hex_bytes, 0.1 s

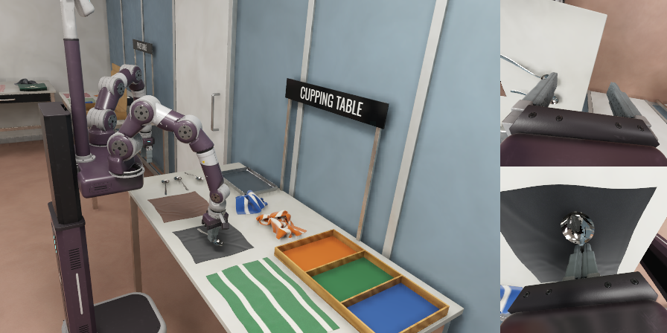R -109 842 1352, -13 98 16, -78 0 -63, 5. L -540 753 2007, 0 100 0, -53 0 85, 94. Base. Camera 885, 2 36 93, 100 -6 0

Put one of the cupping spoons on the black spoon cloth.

813806841800800800FF1800800800800800800000800800800
